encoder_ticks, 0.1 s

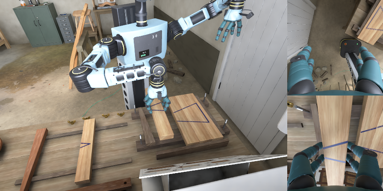R joints 84 50 -81 115 88 -97 -3, 425 -171 149, 0 -1 -100, 39 92 -1, 51, tips 19 -33 130, 19 34 131, -19 34 131, -19 -34 131. L joints 141 68 -107 102 -64 116 -53, 390 337 371, 0 0 -100, 0 -100 0, 112, tips 19 66 131, 19 -66 131, -19 -66 131, -19 66 131. Torso joints 578. Base. Camera 880 -508 676, -68 40 -62, 54 84 -6
3003,2622,1132,3359,3050,950,2015,51,19,-33,130,19,34,131,-19,34,131,-19,-34,131,3649,2820,834,3210,1316,3363,1449,112,19,66,131,19,-66,131,-19,-66,131,-19,66,131,578,0,0,2048

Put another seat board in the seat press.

2983,2546,1117,3324,3019,970,2054,36,19,-5,121,19,-10,112,-19,-10,112,-19,10,113,3649,2821,835,3211,1317,3364,1451,112,19,66,131,19,-66,131,-19,-66,131,-19,66,131,578,0,0,2048
